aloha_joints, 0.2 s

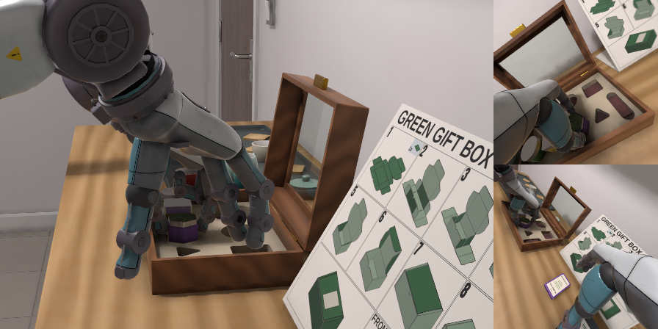R joints 95 88 -49 99 105 -69 -22, 647 -565 165, 0 0 -100, 85 53 0, 119, tips 21 -14 152, 30 130 154, 6 130 155. L joints 132 12 -100 108 59 -84 101, 674 -182 54, 1 -1 -100, -100 -1 -1, 24, tips 21 -27 153, 22 -87 155, 9 -56 78. Torso joints 359. Base. Camera 582 -1235 423, 17 95 -26, 98 -17 1
[2.296, 0.212, -1.745, 1.886, 1.026, -1.474, 1.763, 0.20, 0.021, -0.027, 0.153, 0.022, -0.087, 0.155, 0.009, -0.056, 0.078, 1.654, 1.542, -0.852, 1.734, 1.829, -1.206, -0.384, 1.00, 0.021, -0.014, 0.152, 0.030, 0.130, 0.154, 0.006, 0.130, 0.155, 0.359, 0.000, 0.000, 0.000]

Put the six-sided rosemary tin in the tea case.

[2.293, 0.211, -1.744, 1.885, 1.023, -1.475, 1.762, 0.08, 0.022, -0.041, 0.151, 0.024, -0.072, 0.152, 0.009, -0.056, 0.078, 1.653, 1.541, -0.853, 1.732, 1.829, -1.207, -0.384, 1.00, 0.021, -0.013, 0.152, 0.030, 0.130, 0.154, 0.006, 0.130, 0.155, 0.359, 0.000, 0.000, 0.000]
